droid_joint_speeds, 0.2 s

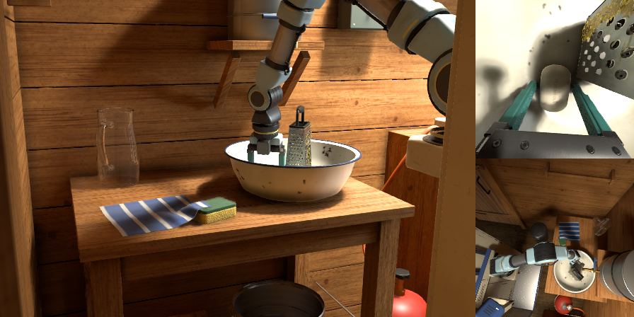R joints 72 49 -1 103 -20 22 -109, 292 -671 826, -10 -14 -98, -82 58 0, 68. Torso joints 712. Camera 812 501 1190, -34 -91 -23, -94 35 1

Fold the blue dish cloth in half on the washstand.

[0.00, -0.04, 0.01, 0.01, 0.00, 0.03, 0.00, 0.15, 0.000]
